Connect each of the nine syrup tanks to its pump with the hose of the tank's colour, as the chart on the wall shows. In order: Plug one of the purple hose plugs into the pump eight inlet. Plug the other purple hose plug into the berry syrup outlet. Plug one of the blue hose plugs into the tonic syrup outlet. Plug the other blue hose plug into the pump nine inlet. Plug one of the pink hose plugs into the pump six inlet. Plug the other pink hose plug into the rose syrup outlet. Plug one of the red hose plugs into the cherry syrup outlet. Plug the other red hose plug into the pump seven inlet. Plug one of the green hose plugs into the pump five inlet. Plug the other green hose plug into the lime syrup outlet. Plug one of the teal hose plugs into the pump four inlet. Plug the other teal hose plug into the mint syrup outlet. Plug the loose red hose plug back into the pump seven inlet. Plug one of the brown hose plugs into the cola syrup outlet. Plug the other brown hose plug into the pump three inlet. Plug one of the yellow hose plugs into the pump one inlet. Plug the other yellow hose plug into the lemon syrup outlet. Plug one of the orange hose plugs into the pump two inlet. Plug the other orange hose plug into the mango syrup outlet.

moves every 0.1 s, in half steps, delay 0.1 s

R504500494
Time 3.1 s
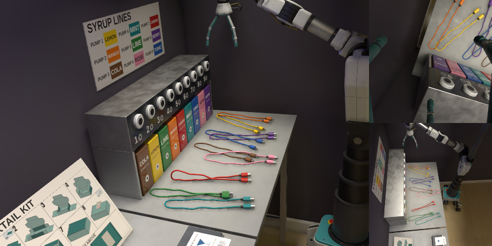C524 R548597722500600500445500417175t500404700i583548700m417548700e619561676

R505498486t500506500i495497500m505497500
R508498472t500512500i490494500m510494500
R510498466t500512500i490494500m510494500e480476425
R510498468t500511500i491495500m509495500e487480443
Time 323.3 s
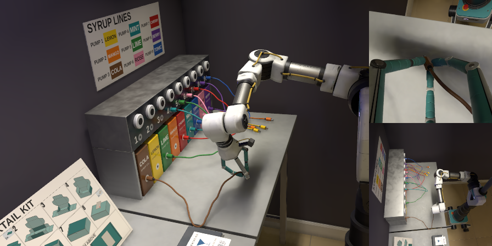C524 R538681535534589532443546432011t500483698i507504698m491505698e566591582

R497366524493430512500e559382523
R492348534499422520500e574376532
R486338545503418524500e588388545
R473338559509414527500e593412557
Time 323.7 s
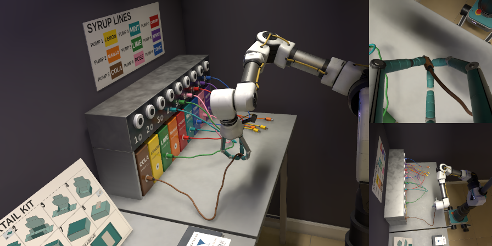C524 R536662539518591537469541414011t500483697i507504698m491505698e574574585

R458346572515412527500e594438567
R435368587522412529500e588466573
R415394596528412530500e580492578
R392430600534414530500e566518578
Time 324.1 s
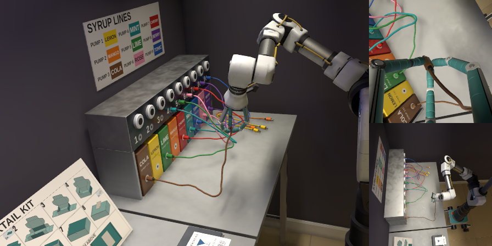C524 R528638550486589542505543410011t500483697i507504698m491505698e588562595

R374464601540416530500e552548581
R364498599544420530500e536576578
R359522594548424531500e526590574
R363540587552430531500e520594565
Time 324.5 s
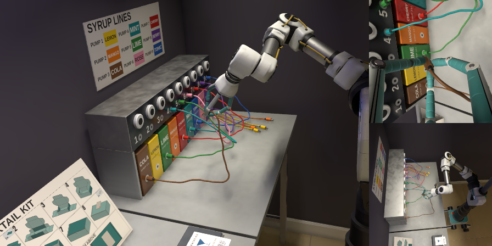C524 R508629565452576544533561428011t500483697i507504698m491505698e596567607

R374550577554436531500e517590555
R392554562556442531500t500519494i469483483m532483483e515586547
R413552547553448529500
R438544531541460522500
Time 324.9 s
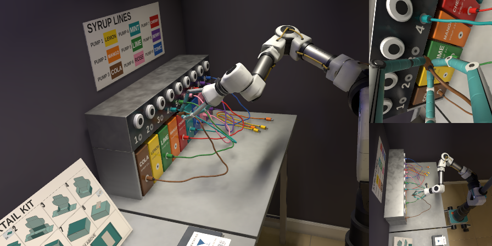C524 R485634578427555541541583461011t500483697i507504698m491505698e599580615

R459532518525474513500
R477520509514488507500
hold
R496504498502498502500
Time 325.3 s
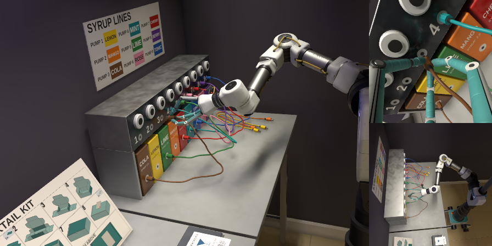C524 R476639582416541536537591483011t500483697i507504698m491505698e599587618

hold
hold
hold
hold
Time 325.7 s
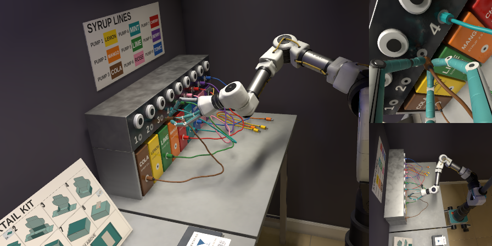C524 R475640582415540535537592484011t500483697i507504698m491505698e599588618

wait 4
Ri468484483m532484483
hold
R496498500
R488498501502502502500
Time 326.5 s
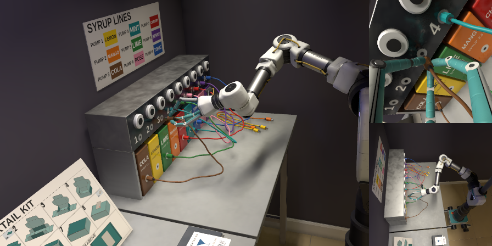C524 R475640582415540535537592484011t500483697i507504698m491505698e599588618

R484498503502504502500
R484498503
R488496501
R490496501
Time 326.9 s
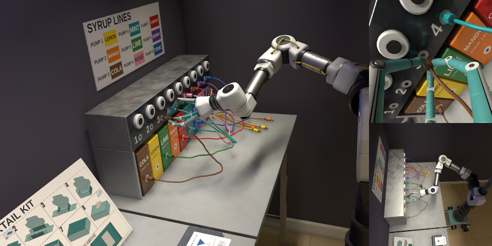C524 R473640583416539537536592484011t500483697i507504698m491505698e598589618

R490498501
R490498503
R490500503
R490498503
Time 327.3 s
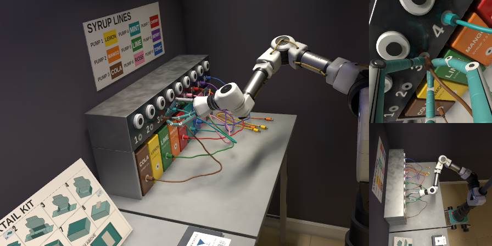C524 R471640584416539537536592484011t500483697i507504698m491505698e597589617

R490498503
hold
Rt500517494m532483482
hold
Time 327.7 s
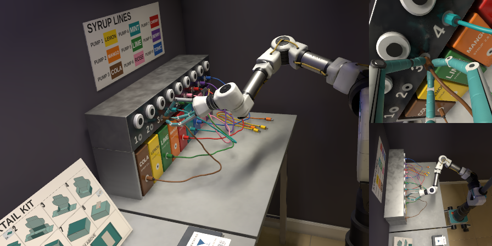C524 R470640584416539537535592484011t500483697i507505698m491506698e597589617

hold
R498498500
Rt500520493i465482480m535482480
R494500502t500527489i458478473m542477473
R488500505t500528489i457477473m543477473
R483500509i457477472m543476472
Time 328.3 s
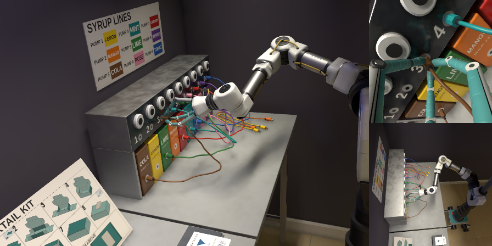C524 R470640585416539537535592484010t500484697i507504698m492506697e596589617

R479502511
R477502513
R477502513
R477502513t500529487i460474473m539474475
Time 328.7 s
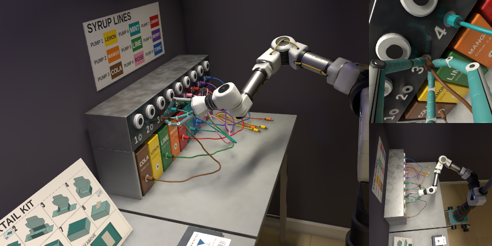C524 R469639585415539537535592485010t500485696i507506698m493507697e596590617

R483504509
R492502506
R498502500
R504500496
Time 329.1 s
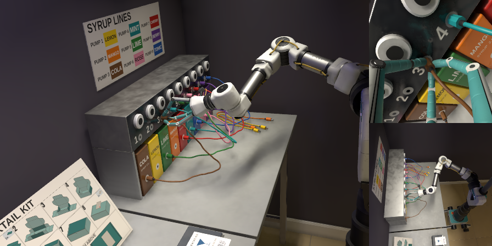C524 R468639586415539537535592485010t500486695i506506698m493507697e595590616

R508498494
R508498494i460475474m540475475
hold
hold
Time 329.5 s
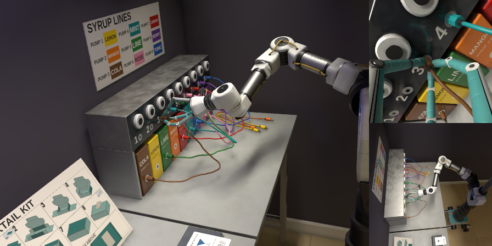C524 R468640585416539537535592484010t500485695i506505698m492506697e596590617

hold
hold
R502498496
R500498498t500522492i469482482m531481483
Rt500508498i489493496m511493496
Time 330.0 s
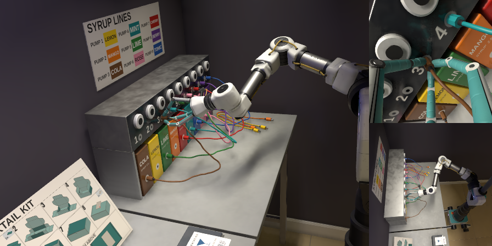C524 R468640585416539537535592484010t500485695i506505698m492506697e596590617

R500498498t500499500i501500500m499500500
Rt500499500
Rt500499500i501501500m499501500
Rt500499500i501501500m499501500
Rt500497500i503502500m497502500
Rt500496500
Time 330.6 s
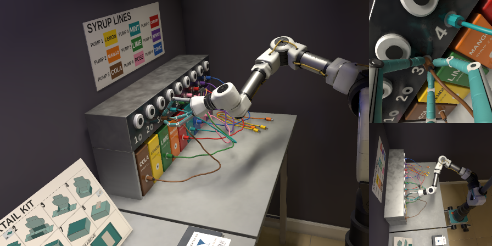C524 R468640585416539537536592484016t500481696i509507698m490508698e596590617

hold
Rt500497501i507503500m494503500
R504496494t500497502i509504501m493503501
R521488487t500498503e512492507
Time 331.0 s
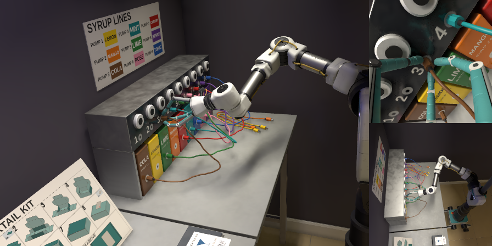C524 R468640586416539537536592484024t500477696i513509698m486510698e596590617

R541478480t500500502i504502501m496501501e522480509
R566468470
R584462461500500500500i501500500
R601454451496502502500
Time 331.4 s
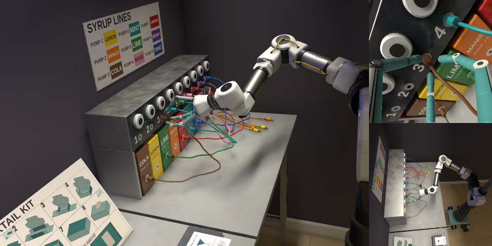C524 R473638584416539537535592484035t500476699i520512700m480512699e598587617

R611450448490504503500t500502500i498498500m502499500
R599440451468514504500t500504499i494496498m505497498
R580434464442524505500t500516495i480488493m520488493e547476519
R574436498420536502500t500502500i497499500m502498500
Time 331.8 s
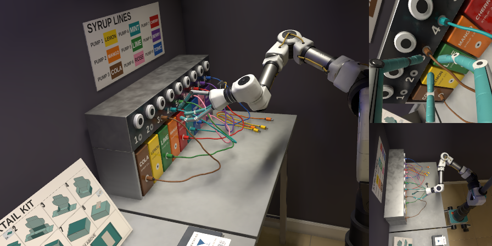C524 R489631577416540536534592479031t500478699i518510699m481511699e604584620

R586448539404544497500t500511497i486492496m514492496
R613470588396552492500t500492503i511506504m490506504
R639494624392558488500e691536566
R667522639393566482500e709550557
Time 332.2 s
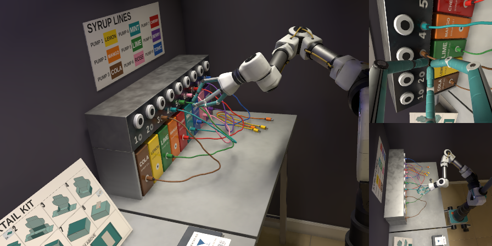C524 R502624580423556531525571434005t500488697i506503696m493504696e617582626

R685542636395574478500m496502501e710562541
R694558619397584474500i501501500e693566523
R691568606402592469500e670564507
R664566611408598463500e628554499
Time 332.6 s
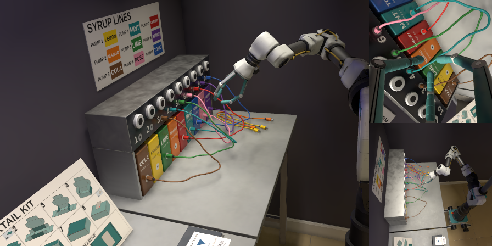C524 R529630602440577519498522402028t500479699i518510699m482510699e649591635

R633562627414604455500e582538496
R606558642423608450500e536522498
R592560651431612446500e506510500
R586566651441614443500e482502503
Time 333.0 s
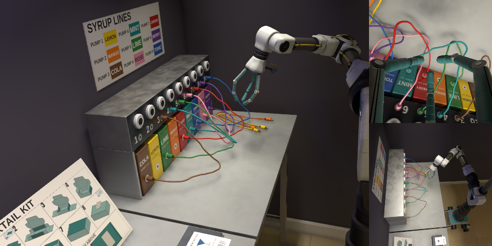C524 R553642621464593503447482417029t500479699i518510699m482510699e665598635

R582574651451616439500e460496506
R576586648461616436500
R568598644472614432500
R557606631482610431500
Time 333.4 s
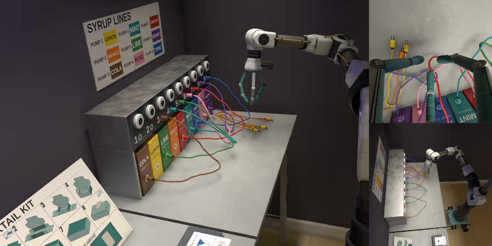C524 R567653644492599487406488469029t500479699i518510699m482510699e661598635

R548610615490606431500
R535604590497602436500e374510497
R524592567507598444500e386514496
R516570545514592455500e416516493
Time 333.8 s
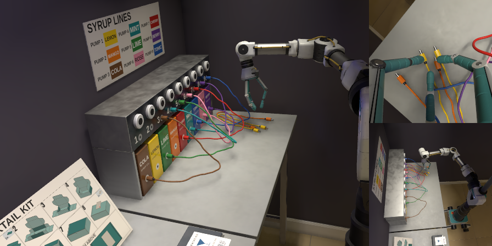C524 R576670662517595474406524525029t500479699i518510699m482510699e645598636

R511546527520584465500e446510495
R507526512517562477500e470506496
Re486508499
R502502500
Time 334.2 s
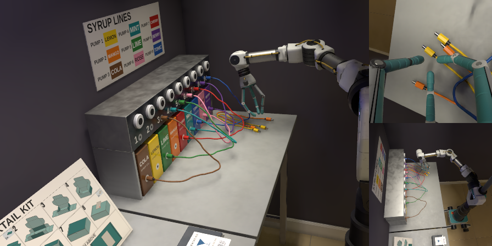C524 R578680668525592471434538565029t500479699i518510699m482510699e635599635

hold
hold
hold
R507516486
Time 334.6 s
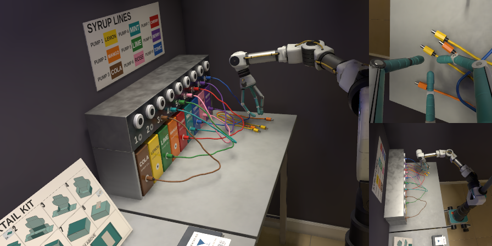C524 R578680669525593471440538570029t500479699i518510699m482510699e635600635

R511536477500498502500
R514554467500496502500
R516560467
R512554473502496500500
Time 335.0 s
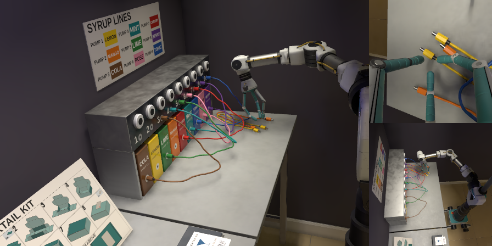C524 R579685667525593472439538570029t500479699i518510699m482510699e638602635

R507546482e496512502
R505538490
R502532494
R504520492
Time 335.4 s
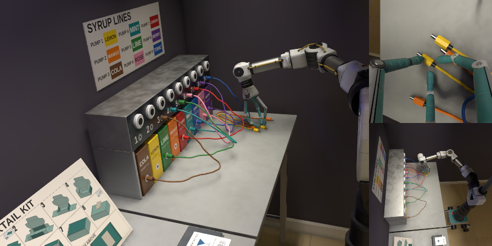C524 R581693664525593473438537569029t500479699i518510699m482510699e639604636

R509510488
R511508487
R513508487498500500500t500501501i498499500m502499500
R509510490492500494500t500499500i496498500m504498500
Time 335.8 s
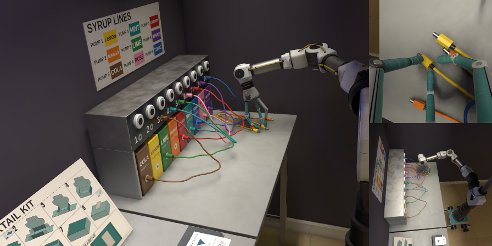C524 R581695663525593472438537569029t500478699i518510699m482510699e640604636

R506512492485500487500
R502510494485500487500i497498500m504498500
Rt500498501i497498501m504498501
Ri497499501
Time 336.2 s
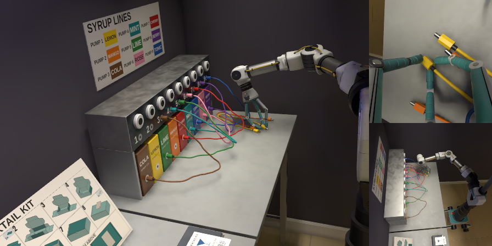C524 R582696662530589467440545566022t500477699i513507699m487506699e635605635

Ri501502501m499502501
R504496496t500507498i494498498m506498498
R504488496t500513496i487494494m513494494
R504474496t500517494i481490491m520490491
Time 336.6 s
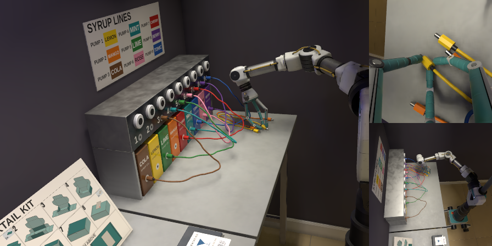C524 R582696662531588465440547565019t500477699i511506699m489505699e633606635

R502460496t500514496i482489492
R502448496i482489492m519490492
R502442496
R502454496i482490492m518490492
